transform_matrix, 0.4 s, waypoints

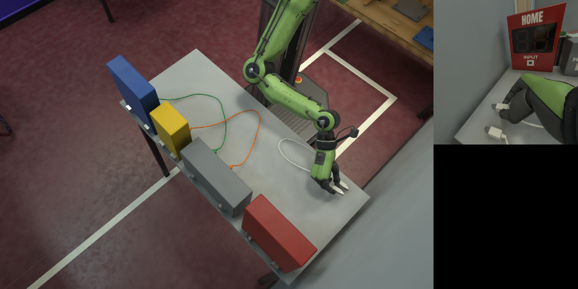R 532 -459 41, 65 10 -75, 16 -99 0, 1, tips 15 36 124, 16 60 125, 7 44 65, -10 41 58. Camera 549 -933 1029, -35 26 -90, 65 76 -3
matrix: 0.745 0.160 0.648 0.532 0.124 -0.987 0.101 -0.459 0.656 0.005 -0.755 0.041; gripper: 0.001; thumb: 0.015 0.036 0.124; index: 0.016 0.060 0.125; middle: 0.007 0.044 0.065; ring: -0.010 0.041 0.058

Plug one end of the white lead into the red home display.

matrix: 0.787 0.368 0.495 0.508 0.439 -0.898 -0.032 -0.494 0.432 0.243 -0.868 0.062; gripper: 0.000; thumb: 0.018 0.052 0.118; index: 0.019 0.044 0.119; middle: 0.007 0.045 0.063; ring: -0.010 0.043 0.056
